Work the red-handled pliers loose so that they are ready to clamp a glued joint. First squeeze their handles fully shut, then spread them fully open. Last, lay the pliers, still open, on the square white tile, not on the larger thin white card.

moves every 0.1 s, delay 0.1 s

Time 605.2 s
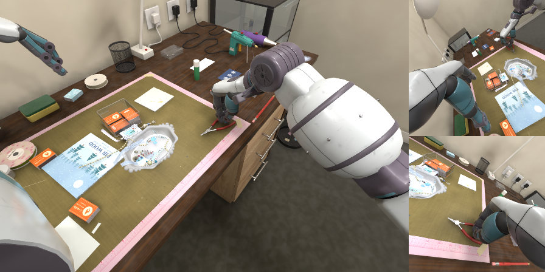C548 R515613370500600500441500581000t521553652i529564655m506560652e599590263 L402567348500600499439499421119t521514652i530370654m506370654e340590261

hold
Ri498477489
hold
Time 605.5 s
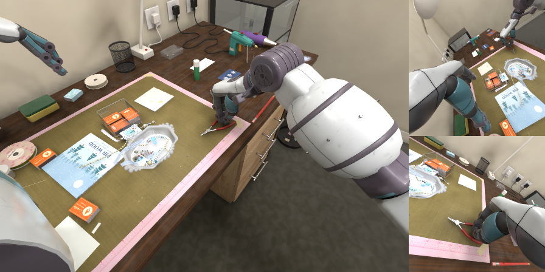C548 R515613370500600500441500581000t521553652i530564655m506560652e599590263 L401567348500600499439499421119t521514652i530370654m506370654e340590261

Rt505531485i498478489m500493496
Rt505529486i499478489
Rt505526488i499481491m501496497
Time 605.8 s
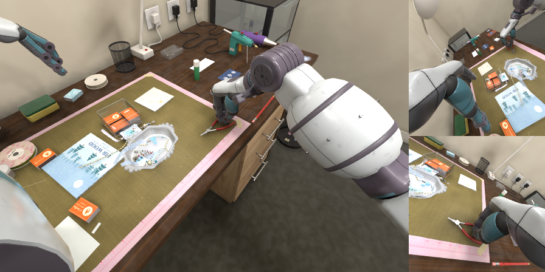C548 R515613370500600500441500581000t520553652i529564655m506560652e599590263 L402567348500600499439499421119t521514652i530370654m506370654e340590261

Rt503508495i500498498m500507500
Rt501486501i500514501m499522504
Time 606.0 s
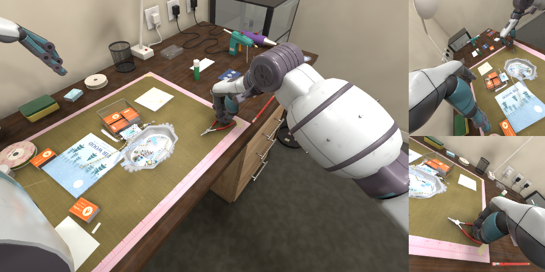C548 R515613370500600500441500581000t521554652i533563654m506560652e599590263 L402567348500600499439499421119t521514652i530370654m506370654e340590261

Rt500476502i497522501m500526504
Rt500476503i500516501m500520502
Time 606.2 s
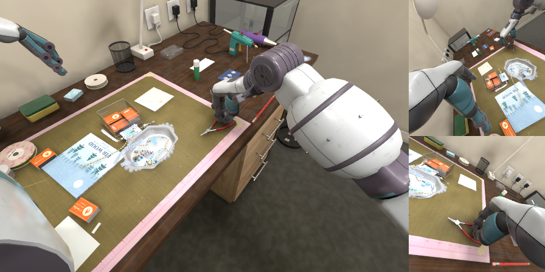C548 R515613370500600500441500581002t521549651i531570655m505572654e599590263 L402567348500600499439499421119t521514652i530370654m506370654e340590261

Rt500484501i499513499m501510499
Ri499508499m500502499
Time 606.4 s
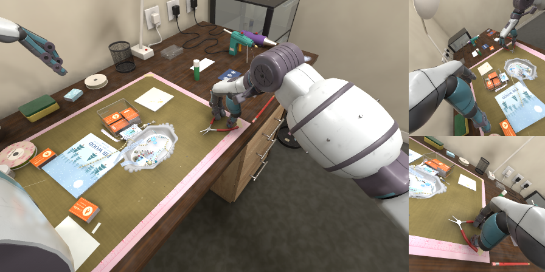C548 R515613370500600500441500581031t521533653i531582655m506586655e599590263 L402567348500600499439499421119t521514652i530370654m506370654e340590261

Rt500498500
hold
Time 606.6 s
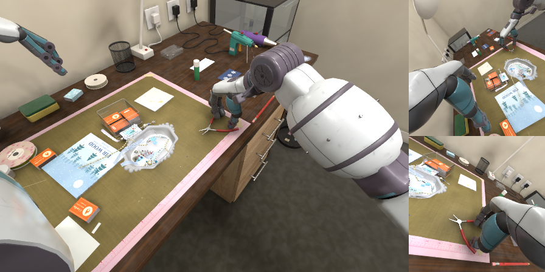C548 R515613370500600500441500581036t521530653i530586654m506587654e599590263 L402567348500600499439499421119t521514652i530370654m506370654e340590261

hold
R500500500i500502501
R500498500
R500494500
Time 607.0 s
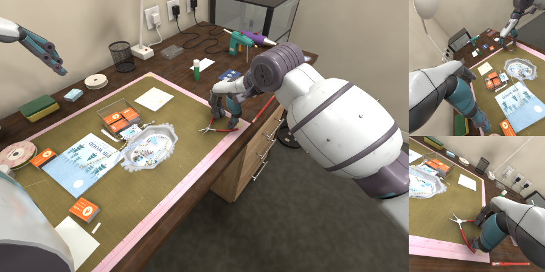C548 R515613370500600500441500581037t521530653i530587654m506587655e599590263 L402567348500600499439499421119t521514652i530370654m506370654e340590261

R499489500t500499500
R499486500i500499500
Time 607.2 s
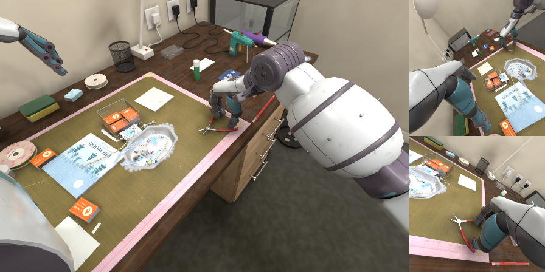C548 R515612370500600500441500581038t521529653i530588655m506587655e599590264 L402567348500600499439499421119t521514652i530370654m506370654e340590261

R500485500i500498500
R501486500
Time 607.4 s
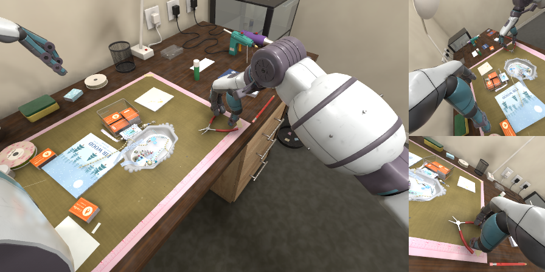C548 R515610370500600500441500581038t521529653i530588655m506587655e599589264 L401567348500600499439499421119t521514652i530370654m506370654e340590261

R500489500
R500493500
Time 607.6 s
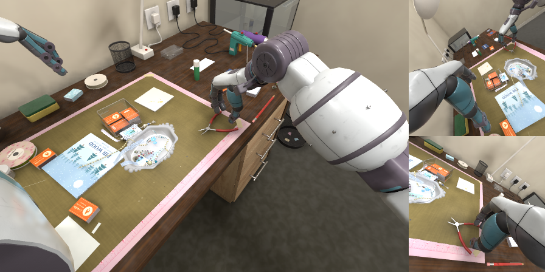C548 R515607370500600500441500581038t521529653i530587655m506587655e599587265 L402567348500600499439499421119t521514652i530370654m506370654e340590261

hold
R500499500
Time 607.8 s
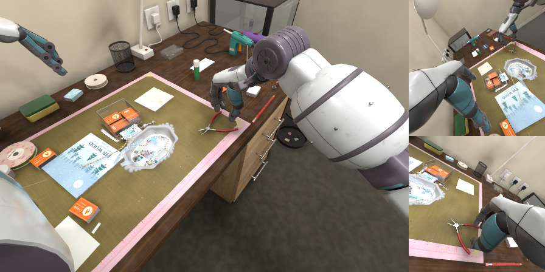C548 R515605370500600500441500581037t521529653i530587655m506587655e599586265 L401567348500600499439499421119t521514652i530370654m506370654e340590261

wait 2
Ri500502500
Rt500492502i499511502m500492496
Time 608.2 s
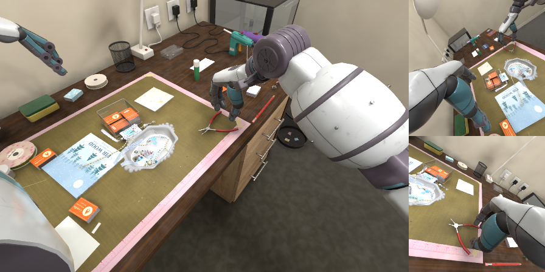C548 R515605369500600500441500581037t521529653i530587655m506587655e599586265 L401567348500600499439499421119t521514652i530370654m506370654e340590261

Rt500477502i496527502m501477476
Rt500464500i493532500m502469453
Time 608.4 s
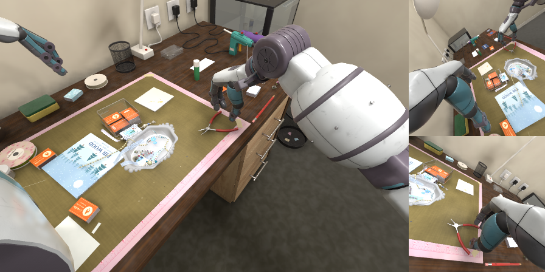C548 R515605369500600500441500581043t521525654i529593656m506582652e599586265 L402567348500600499439499421119t521514652i530370654m506370654e340590261

Rt501469498i493528497m503477452
Rt500478496i495518495m502491464
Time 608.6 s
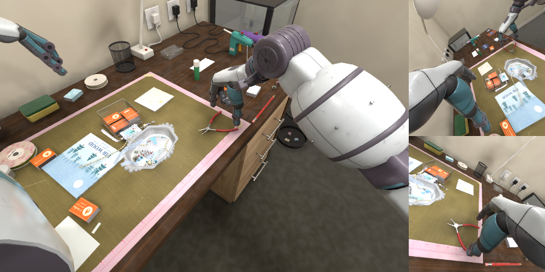C548 R515605369500600500441500581066t521501655i525617656m507558619e599586265 L401567348500600499439499421119t521514652i530370654m506370654e340590261

Ri498509497m501498486
Rm500500493
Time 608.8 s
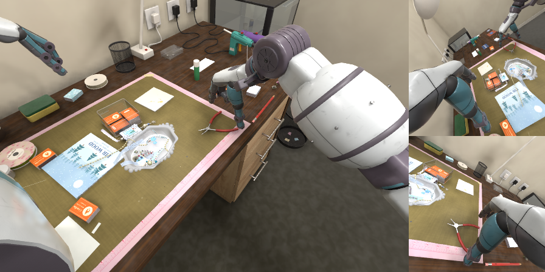C548 R515605369500600500441500581081t522489653i522627653m509554598e599586265 L401567348500600499439499421119t521514652i530370654m506370654e340590261

Rm500500497
Rt500505501i500495501
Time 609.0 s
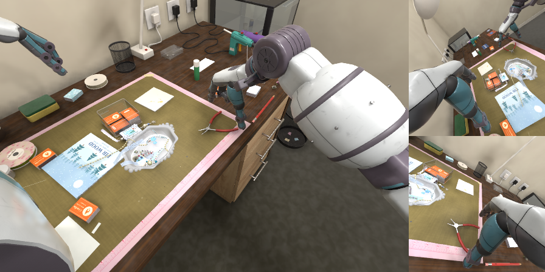C548 R515605369500600500441500581085t521487652i521629653m509554595e599586265 L401567348500600499439499421119t521514652i530370654m506370654e340590261

R500499499500502500500t500509502i500489502
R500499498500506500500t500512501i500487501
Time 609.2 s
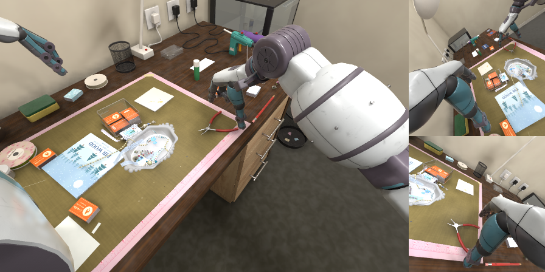C548 R515605369500600500441500581081t521489652i521626653m509554594e599586265 L401567348500600499439499421119t521514652i530370654m506370654e340590261

R499500496500509500500t500512501i500488501
R499501495500512500500t500511500i500489500e502501498
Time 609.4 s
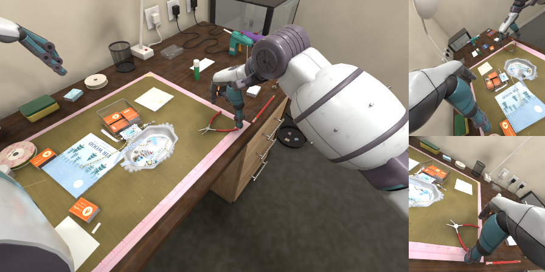C548 R515605369499600500446500584068t521497653i521617654m509554593e599587265 L401567348500600499439499421119t521514652i530370654m506370654e340590261

R499500494500514499500t500511500i500489500
R499499494500515499500t500510499i500489495
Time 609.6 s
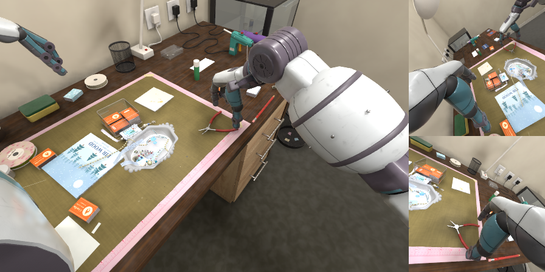C548 R515605368499600500453500588058t521503653i521610655m509554593e599587265 L402567348500600499439499421119t521514652i530370654m506370654e340590261

R498501493500516500500t500510495i501489489
R498503493500517500500t501511487i502490484
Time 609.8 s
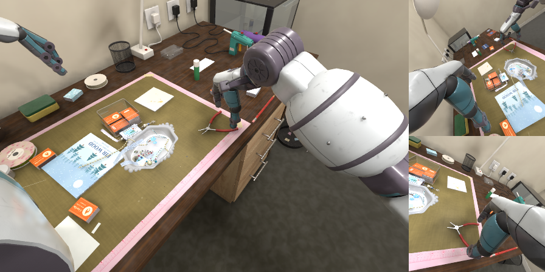C548 R515604367500600500463500593047t521510653i522602652m509554593e600587264 L401567348500600499439499421119t521514652i530370654m506370654e340590261

R498506493500517500500t503511483i503491485
R498509493500517500500t502507487i502491492
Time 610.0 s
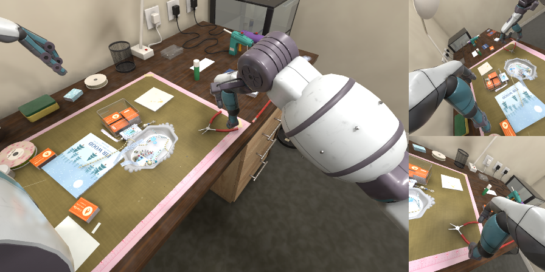C548 R514605365499600500475500597036t522518645i523595641m509554593e599589264 L402567348500600499439499421119t521514652i530370654m506370654e340590261

R499513493500517499500t501506491i501491497
R499514493500517499500t500507496i501490500
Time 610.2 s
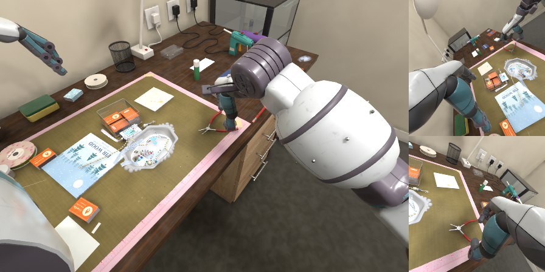C548 R514607364499600500487500599029t524523636i525589636m509554593e598591263 L401567348500600499439499421119t521514652i530370654m506370654e340590261

R498514494500515499500t500510498i501494500e493509499
R498515495500514499500i501495500e493508499
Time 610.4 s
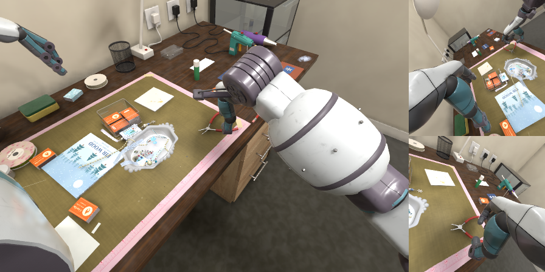C548 R514610362499600500498500600021t524527634i525583636m509554593e596594263 L401567348500600499439499421119t521514652i530370654m506370654e340590261

R499511496500512499500t500506500
R499508496500510500500t500501500
